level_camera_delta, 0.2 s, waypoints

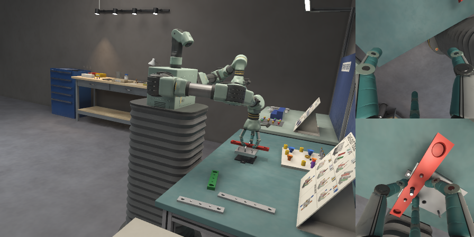R 441 440 1396, 3 100 6, -46 6 -89, 42, tips 0 -25 149, 26 17 146, -26 17 147. L 407 231 1718, 0 100 1, -45 1 -89, 142, tips 0 82 147, 71 -41 147, -71 -41 147. Base. Camera 513, 2 23 97, 100 -7 0

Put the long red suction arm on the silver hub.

R500500500500500500487t500502499i500500500m499500500 L500500500 B500500500
